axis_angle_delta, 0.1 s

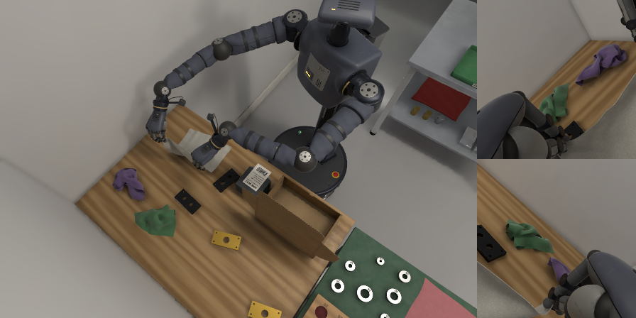R 780 -189 169, 10 19 -98, 80 57 20, 0, tips 11 53 122, 21 49 125, 1 51 126, -12 47 122, -27 49 110. L 700 -2 168, 21 -6 -98, -98 -1 -21, 0, tips 16 -49 124, 22 -55 127, 5 -43 123, -13 -47 122, -27 -49 109. Base. Camera 817 621 1386, -20 -40 -89, -85 52 -5

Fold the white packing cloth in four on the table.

right position: 0.0 -0.1 -0.1; rotation: 0.14 -0.99 0.00 0.5; thumb: 0.7 2.3 -1.2; index: -0.2 -1.7 -0.8; middle: 0.4 -1.0 -0.5; ring: 0.0 0.0 0.0; little: 0.0 0.0 0.0
left position: -0.2 0.0 -0.1; rotation: 0.14 -0.99 0.00 0.5; thumb: 0.2 -2.6 -1.3; index: -0.4 2.3 -1.0; middle: 0.0 0.4 -0.2; ring: 0.0 0.0 0.0; little: 0.0 0.0 0.0
